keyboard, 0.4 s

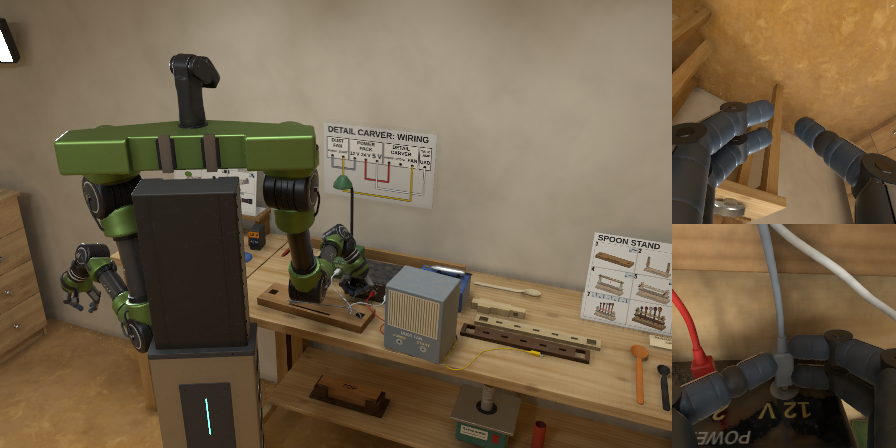R 69 1144 1886, 3 100 7, -94 0 34, 7, tips 0 -13 128, 12 11 130, -12 11 130. L -799 1043 1650, -4 95 31, -99 0 -15, 15, tips 0 17 145, 12 -16 146, -12 -16 146. Base. Camera 2030, 0 42 91, 100 0 0

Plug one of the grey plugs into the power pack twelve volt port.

R> d2 w7 x7
